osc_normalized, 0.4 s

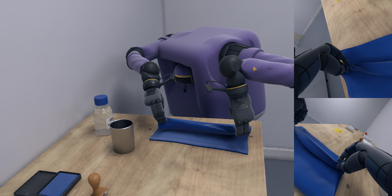R 482 293 53, -8 31 -95, 63 75 19, 0, tips 18 31 106, 26 46 107, 7 46 107. L 328 514 50, -34 -26 -90, -34 -86 38, 0, tips 15 -31 106, 26 -45 107, 7 -46 107. Camera 938 1148 478, -40 -85 -33, -89 45 -8

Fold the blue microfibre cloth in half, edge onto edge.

[0.023, 0.028, -0.064, 0.028, 0.007, 0.023, 1.00, 0.000, 0.000, 0.000, 0.000, 0.000, 0.000, 0.000, 0.000, 0.000, 0.030, 0.032, -0.064, 0.005, 0.026, 0.051, 1.00, 0.000, 0.000, 0.000, 0.000, 0.000, 0.000, 0.000, 0.000, 0.000]
